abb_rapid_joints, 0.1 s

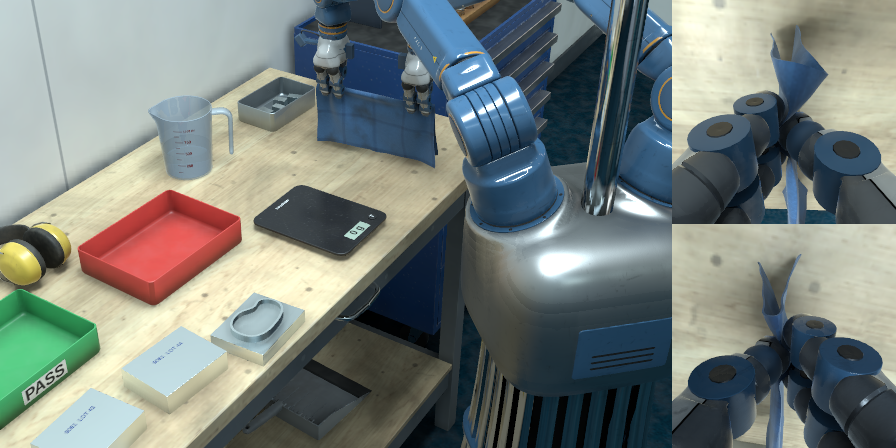R joints -24 71 15 63 -37 63 -91, 522 140 151, 2 -2 -100, -80 59 -2, 0, tips 0 -7 117, 16 9 120, -16 9 120. L joints -1 67 -34 45 13 67 126, 639 299 152, 2 -2 -100, 80 -60 2, 0, tips 0 8 117, 16 -9 120, -16 -9 120. Torso joints 329. Camera -1267 689 1093, 81 -17 -56, -21 -98 -1
T_ROB_R: MoveAbsJ [-24.2,70.8,14.7,63.3,-37.0,62.9,-91.3], vmax, fine, tool0;
T_ROB_R: g_MoveTo 0.0;
T_ROB_R: Set_thumb [0.0,-7.5,117.3];
T_ROB_R: Set_index [16.2,8.8,120.0];
T_ROB_R: Set_middle [-15.6,9.3,120.2];
T_ROB_L: MoveAbsJ [-0.9,66.8,-33.5,45.3,13.2,66.9,126.3], vmax, fine, tool0;
T_ROB_L: g_MoveTo 0.0;
T_ROB_L: Set_thumb [0.0,7.7,117.2];
T_ROB_L: Set_index [15.5,-8.8,120.0];
T_ROB_L: Set_middle [-15.6,-8.8,120.0];
Set_torso [328.8];

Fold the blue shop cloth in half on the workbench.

T_ROB_R: MoveAbsJ [-26.3,68.6,13.5,63.9,-35.6,64.6,-84.4], vmax, fine, tool0;
T_ROB_R: Set_thumb [0.0,-1.4,113.8];
T_ROB_R: Set_index [15.5,5.9,119.0];
T_ROB_R: Set_middle [-15.2,6.2,119.0];
T_ROB_L: MoveAbsJ [-0.6,67.3,-32.1,39.9,12.4,70.8,121.6], vmax, fine, tool0;
T_ROB_L: Set_thumb [0.0,1.6,113.7];
T_ROB_L: Set_index [15.0,-6.7,118.9];
T_ROB_L: Set_middle [-15.1,-6.7,118.9];
